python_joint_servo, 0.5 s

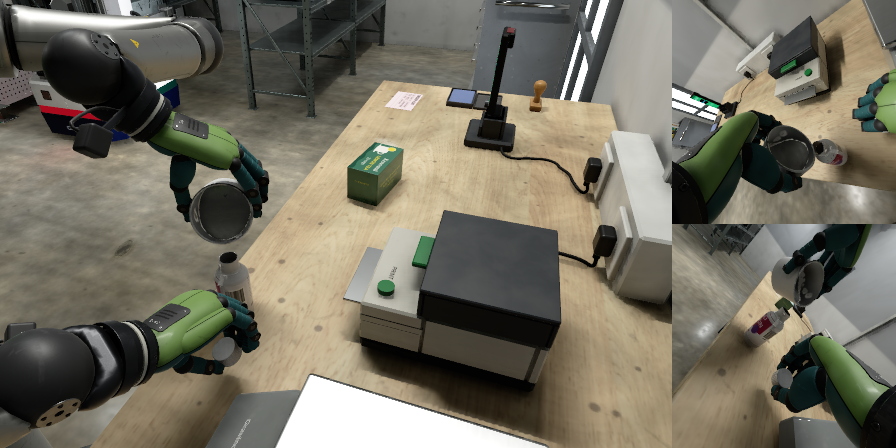R joints 69 28 -85 91 90 -29 -35, 551 79 53, 23 32 -92, 8 93 35, 22, tips 15 28 124, 21 65 125, 3 65 125, -12 60 121, -27 62 109. L joints 77 45 -72 123 49 -115 92, 487 207 159, -6 10 -99, -87 -50 0, 70, tips 15 -8 126, 21 -93 126, 4 -93 126, -13 -91 121, -27 -93 108. Camera 804 -209 502, -28 75 -59, 94 34 -1
right.servo_j([1.205, 0.481, -1.477, 1.594, 1.576, -0.514, -0.616])
right.gripper.move(0.022)
right.move_thumb(0.015, 0.028, 0.124)
right.move_index(0.021, 0.065, 0.125)
right.move_middle(0.003, 0.065, 0.125)
right.move_ring(-0.012, 0.060, 0.121)
right.move_little(-0.027, 0.062, 0.109)
left.servo_j([1.339, 0.781, -1.260, 2.153, 0.857, -2.009, 1.605])
left.gripper.move(0.070)
left.move_thumb(0.015, -0.008, 0.126)
left.move_index(0.021, -0.093, 0.126)
left.move_middle(0.004, -0.093, 0.126)
left.move_ring(-0.013, -0.091, 0.121)
left.move_little(-0.027, -0.093, 0.108)

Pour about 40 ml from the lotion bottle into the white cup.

right.gripper.move(0.006)
right.move_thumb(0.018, 0.056, 0.114)
right.move_index(0.020, 0.043, 0.117)
right.move_middle(0.004, 0.057, 0.122)
right.move_ring(-0.013, 0.060, 0.121)
left.servo_j([1.482, 0.736, -1.422, 2.100, 0.939, -2.013, 1.632])
left.gripper.move(0.055)
left.move_thumb(0.017, -0.049, 0.118)
left.move_index(0.020, -0.065, 0.124)
left.move_middle(0.004, -0.083, 0.125)
left.move_ring(-0.012, -0.087, 0.122)
